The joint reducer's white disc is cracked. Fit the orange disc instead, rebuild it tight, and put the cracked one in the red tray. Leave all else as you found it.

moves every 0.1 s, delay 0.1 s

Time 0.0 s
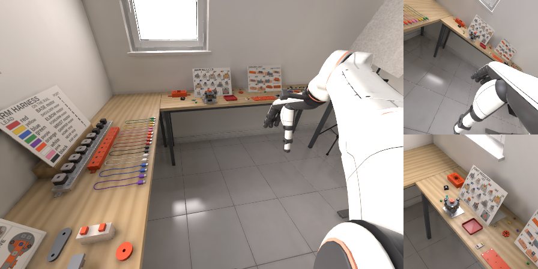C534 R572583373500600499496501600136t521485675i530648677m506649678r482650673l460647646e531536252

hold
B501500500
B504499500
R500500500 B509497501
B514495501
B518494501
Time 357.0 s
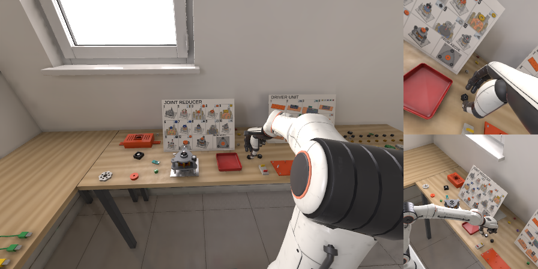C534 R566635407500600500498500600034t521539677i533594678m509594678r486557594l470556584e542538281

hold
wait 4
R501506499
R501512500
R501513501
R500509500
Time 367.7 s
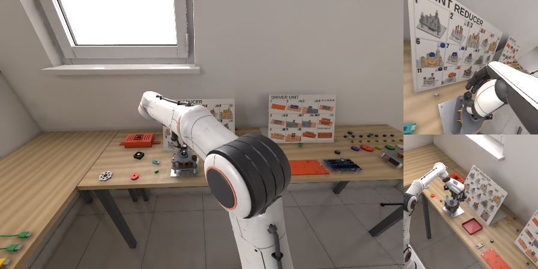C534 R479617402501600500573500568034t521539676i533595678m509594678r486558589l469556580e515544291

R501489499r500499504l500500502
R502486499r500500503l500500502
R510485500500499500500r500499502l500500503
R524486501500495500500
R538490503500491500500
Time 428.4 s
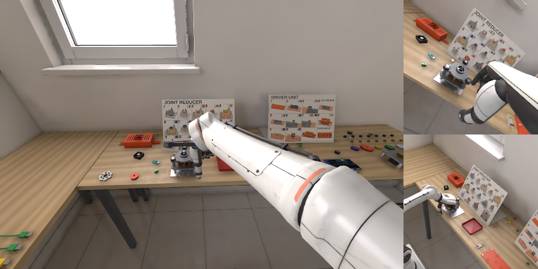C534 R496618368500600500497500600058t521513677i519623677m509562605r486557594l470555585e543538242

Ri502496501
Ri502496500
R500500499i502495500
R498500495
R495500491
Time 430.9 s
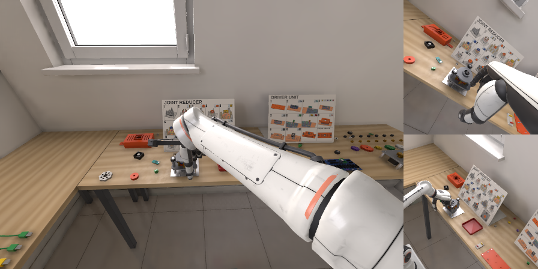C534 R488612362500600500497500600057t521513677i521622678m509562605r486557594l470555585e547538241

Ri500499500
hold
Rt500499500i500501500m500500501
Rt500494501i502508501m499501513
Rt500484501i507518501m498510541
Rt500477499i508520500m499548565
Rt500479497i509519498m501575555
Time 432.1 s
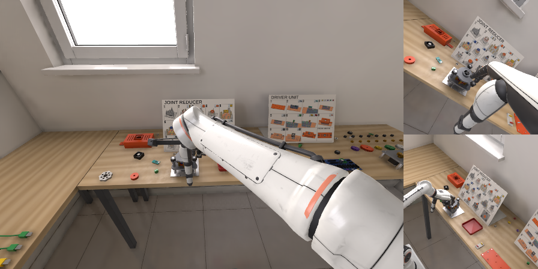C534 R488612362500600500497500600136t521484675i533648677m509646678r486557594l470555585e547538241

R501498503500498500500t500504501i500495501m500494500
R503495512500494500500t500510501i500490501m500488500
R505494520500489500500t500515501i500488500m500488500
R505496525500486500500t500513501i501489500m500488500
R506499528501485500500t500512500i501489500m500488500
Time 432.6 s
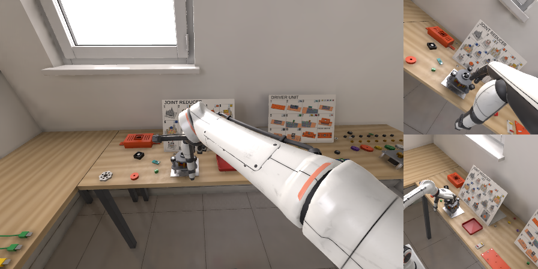C534 R489610367500600499488501599122t521495677i533638678m509638678r486557594l470555585e544537244

R506499529501485501500t500512500i500488500m500488500
R505502524501488501500t500511500i500489500m500488500
R504508516501492501500t500511500i500489500m500488500
R503510507t500510500i500488500m500488500
R502505502t500509500i500488500m500488500
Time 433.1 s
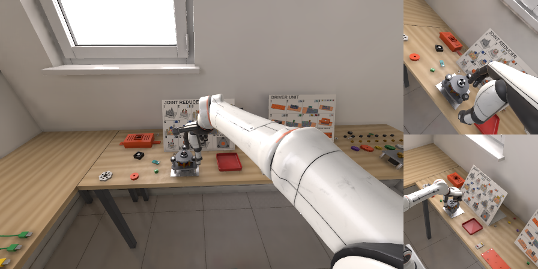C534 R491612380500600499464501593085t521513677i534620678m509619678r486557594l470555585e538536254

R500501500501500500500t500509500i500488500m500488500
Rt500509500i500488500m500488500
Rt500509500i500487500m500488500
R501499499t500510500i500494500m500495500
Rt500511500i500494500m500495500
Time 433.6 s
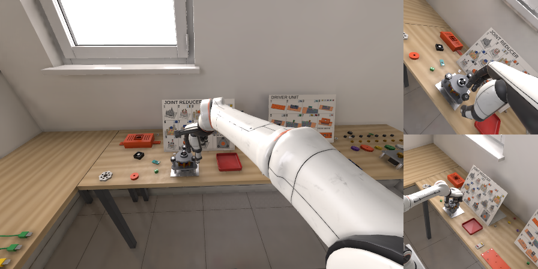C534 R491613381500600500463500593051t521527677i534600678m509600678r486557594l470555585e537536254

Rt500504499i500496499m500496499l500500499
Rt501517496i499488498m500488497r499501497l500501497
Rt500503500i500499500m500499500r499500500l500500499
Rt501511498i499496499m500497499r500500498l500500499
Rt499495502i500505501m500505502r500500502l500499502
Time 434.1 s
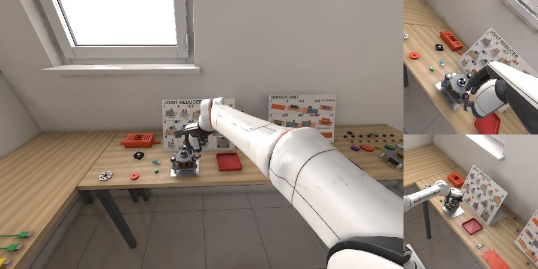C534 R491613381500600500463500593023t522544675i533589677m509589676r486557592l470556583e537536254

Rt500496501m500503501r500500501
Rl501500501
hold
hold
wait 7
R500506499
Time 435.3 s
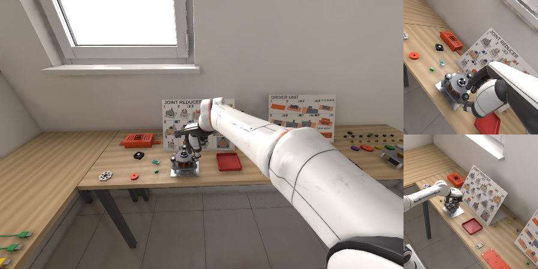C534 R491613381500600500463500593033t521539676i533594678m509594678r486557594l470555585e537536254

R500512499
R500512500
R501509500
hold
hold
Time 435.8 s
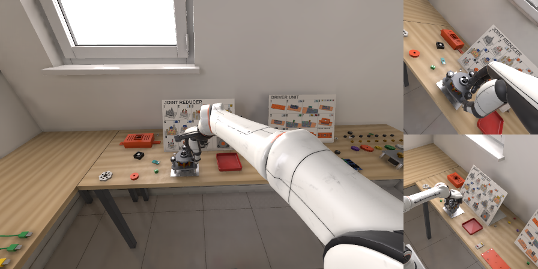C534 R491618381500600500463500593033t521539677i533593678m509594678r486557594l470555585e537536255

Rt500503500i500498500m500497500
Rt500506500i500496500m500495500
Rm500495500
Rt500504500i500495500m500495500
Rt500504500i500495500m500495500
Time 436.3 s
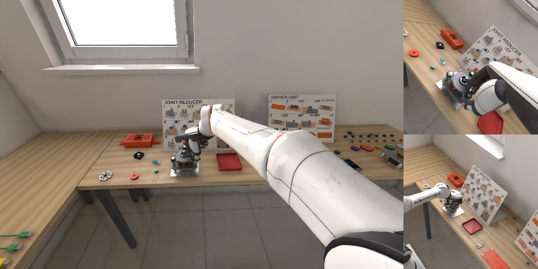C534 R491618381500600500463500593024t522545677i533590678m509589678r486557594l470555585e537536255

Ri500495500m500495500
Rt500504500i500495500m500500499
Rt500504499i500498499m500496498
Rt501516495i499493497m499491496r500501497l500501497
Rt502526490i498488495m499485494r500500496l501500496
R500501499500501500500t503529489i497486495m499485494r500500496l501501496
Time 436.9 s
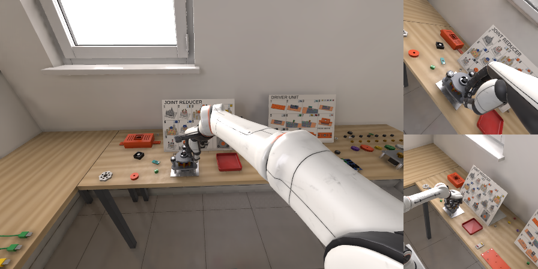C534 R491618381500600500463500593017t522548676i534586678m509587678r486557593l470556584e537536255

R500500499500509500500i497486496m499485494r500500496l501501496
R500500498499518500500r500500496
R499501498499522500500r500501496l500501497
R499501499500523500500i498486495r500501496l500501497
R499501498499525499500
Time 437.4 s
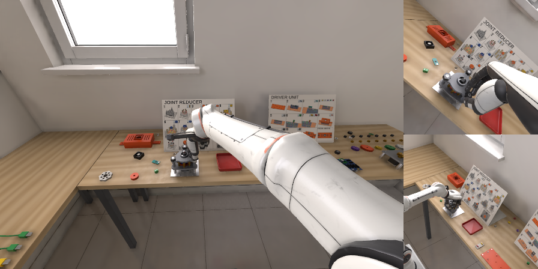C534 R491618381499600500485500599014t521550676i533585678m508586678r486557586l470557578e538536254

R499501498499528499500r500501496l500501497
R499501499499531499500
R499502499499535500500m500484493r499501497l500501497
R499502499498542500500
R499502499498541499500r499502498
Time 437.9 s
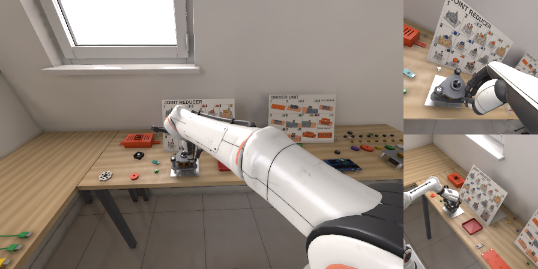C534 R491618381499600501540499592013t521550676i534584677m508586678r486559581l469559574e535535261

R499502498498524499500
hold
hold
hold
R500502498499500500500
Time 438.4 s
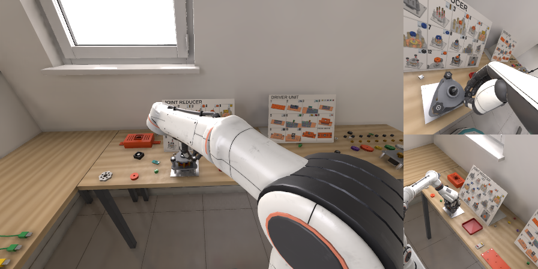C534 R491618381500600501572499570013t521551676i534585678m508586678r485560580l469559572e528536270

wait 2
Rt502517494i498491497m500490496
Rt500504499i499498499m500497499
Rt500499500i500501500m500501500
Rt500499500i500501500m500501500
Rt500498500i500501500m500501500
Rt500497500i500502500m500502500
Rt500492501i499506500m500506500r500499502l500499502
R501500499t500492501i499507500m501507500r501496505l501496504
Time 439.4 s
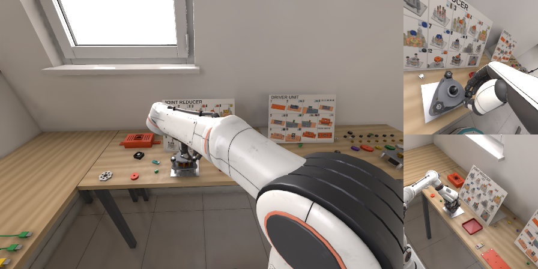C534 R490618381500600500572500570020t521548676i535589678m508589678r485560580l469559572e528536271

Ri499507500r500498508l500499506
Rt500497500i500502500m501501500l501499504
R501498500500494500500i500499500r500500504l501500502
R501498499500475500500r500500503l501498506
R502498499501460500500m500499500r500500503l501499506
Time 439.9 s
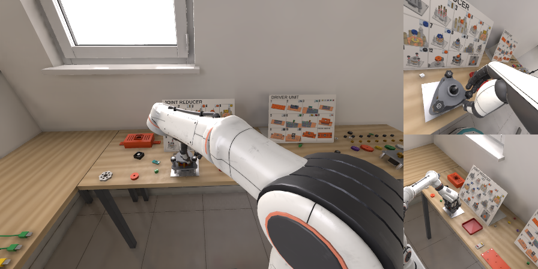C534 R490618381500600500569500572034t521540676i534595678m509595678r486558588l469557578e529536270

R503498499501461501500r500500503
R502498499501465501500r500500503
R501498499501468501500r500500503
R499498499501471502500i501497500
R497498499501474502500
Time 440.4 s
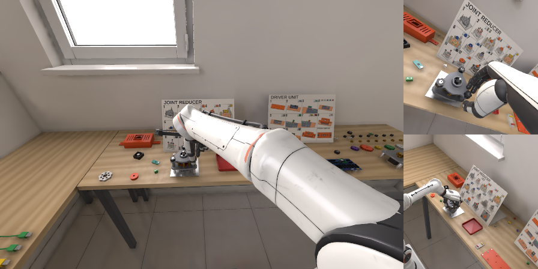C534 R492619381502600499508501600035t521540676i532598678m509594678r486557593l470556584e537536257

R495498498501476502500t500499500i502494499
R494499498501476502500i504493499
R493499497501480503500i505492498
R491499496500488503500i506492498
R490500494i506495499
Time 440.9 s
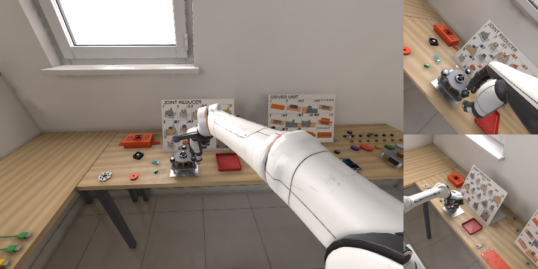C534 R493618382502600501468500595034t521539676i529594678m509594678r486557594l470556585e537536254

Ri501501501
Ri499503501
Ri499504501
Rt501502500i499499501m500497500
Rt501505500i500496500m500494499
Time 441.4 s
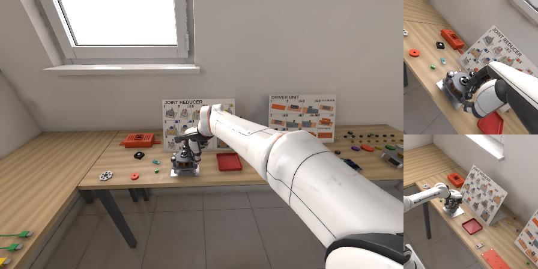C534 R491618381500600500463500593033t521539676i534592678m509594678r486557594l470556585e537536255

Ri500495500m500494500
Rt500504500i500494500m500495500
Rt500504500i500495500m500495500
Ri500494500m500501500
Rt500504500i499499499
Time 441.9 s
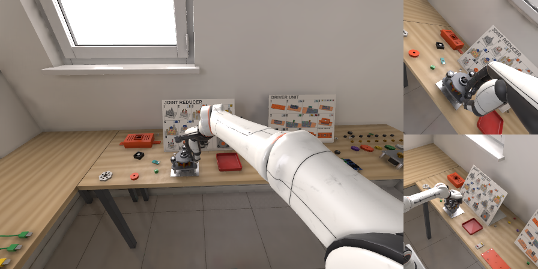C534 R491618381500600501463499593021t522545676i534586678m509588678r486557594l470556585e537536255

Rt500504500
R501502499499501500500t499500500i499497499m500499499
R500501499499508500500t501508497i499491498m500493497r500500498l500500499
R500501499499518500500t502520493i498486496m499488495r500500496l501500496
R500502498500522500500t504529489i497482494m499485494r500500496
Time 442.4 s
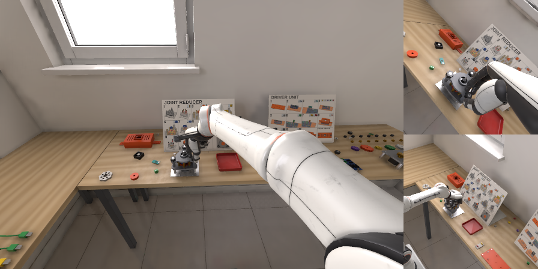C534 R491618381500600500468500595018t521547676i534585678m509588678r486557593l470556584e537536254

R500501498500523499500r500500496l501501496
R500501498499525499500i497485495r500500496l501501496
R500502499499529499500m499485494r500501496
R500502499499531499500r500501496l500501497
R500502499499528499500r500501496l500501497
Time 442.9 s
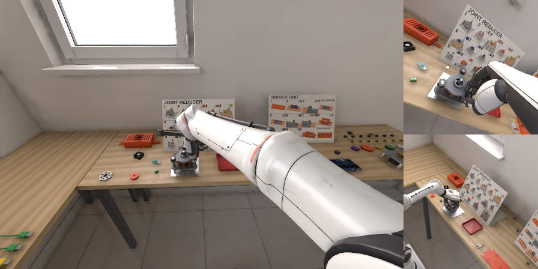C534 R491618381499600500515500599013t520551675i535582678m509587677r486557587l470557578e537536257

R500502498499515499500
R501502498r499501496l500501497
hold
hold
Rt506525491r500502498l500501499
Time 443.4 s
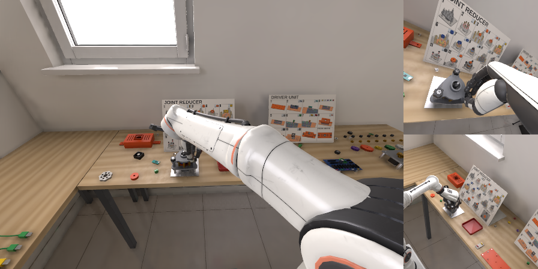C534 R491618381500600501539499592013t520551675i535582678m508587677r486559581l469559574e535535261

hold
hold
Rt503516495i497491497m500491497
Rt500503499i500498499m500498499r500499500
Rt500499500i500501500m500501500
R501502498t500499500i500501500m500501500
